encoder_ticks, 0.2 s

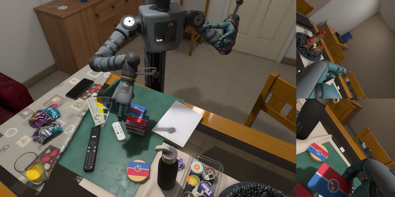R joints 57 48 -41 105 31 -102 52, 516 -290 159, 3 -16 -99, 90 -42 9, 56, tips 15 11 125, 22 82 126, 6 81 125, -10 40 64, -21 39 58. L joints 16 45 26 141 88 -61 97, 365 130 392, 15 -99 6, -99 -14 10, 96, tips 15 12 123, 21 -106 124, 4 -106 125, -13 -107 122, -28 -104 102. Torso joints 665. Camera 1088 -322 789, -70 16 -70, 23 97 -1
2700,2593,1578,3246,2399,893,2640,56,15,11,125,22,82,126,6,81,125,-10,40,64,-21,39,58,2230,2557,2346,3653,3046,1350,3157,96,15,12,123,21,-106,124,4,-106,125,-13,-107,122,-28,-104,102,665

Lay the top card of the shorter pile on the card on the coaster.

2732,2547,1555,3135,2368,962,2583,52,15,14,124,23,81,126,6,80,126,-10,40,63,-21,39,58,2231,2557,2346,3653,3046,1350,3157,96,15,12,123,21,-106,124,4,-106,125,-13,-107,122,-28,-104,102,665
